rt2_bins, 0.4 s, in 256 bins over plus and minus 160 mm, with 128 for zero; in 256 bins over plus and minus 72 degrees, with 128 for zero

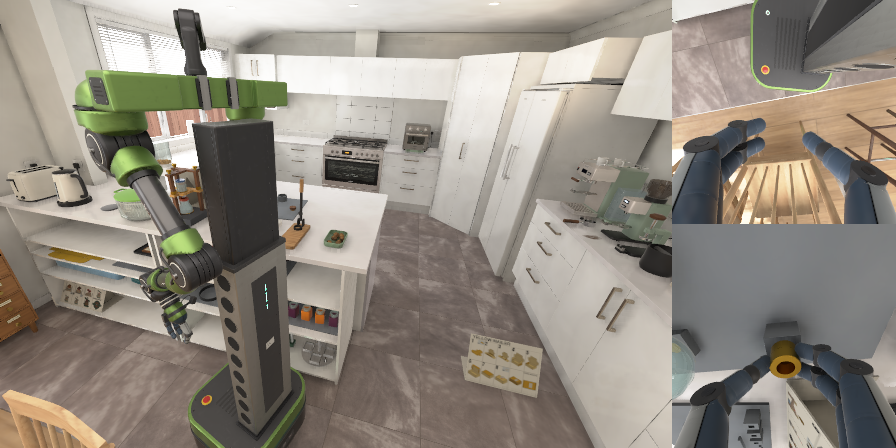R 574 -726 966, 25 9 -96, -35 94 0, 22, tips 0 -20 145, 12 20 147, -12 17 146. L 37 218 841, 0 0 -100, -100 0 0, 40, tips 0 29 145, 12 -28 146, -12 -28 146. Base. Camera -792 582 1675, 44 -78 -44, -86 -51 4

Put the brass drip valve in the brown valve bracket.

0 128 129 150 128 128 128 242 128 128 128 128 128 128 128 128 128 128 128 128 128 128 128 174 128 128 128 128 128 128 128 128 128 128 128 128
